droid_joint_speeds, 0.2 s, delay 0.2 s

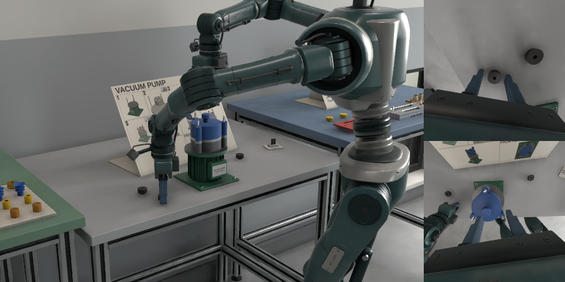R joints 105 10 -102 87 -74 82 93, 446 15 265, 0 -1 -100, -32 -95 1, 50. L joints 79 38 -113 80 -95 60 76, 495 238 14, 0 1 -100, 50 -87 -1, 46. Torso joints 460. Base. Camera -211 1540 655, 37 -87 -31, -92 -39 0

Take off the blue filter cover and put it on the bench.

[-0.09, -0.06, -0.07, -0.05, -0.04, -0.12, 0.34, 0.55, 0.00, 0.00, 0.00, 0.00, 0.00, 0.00, 0.00, 0.58, 0.001, 0.000, 0.000, 0.00]
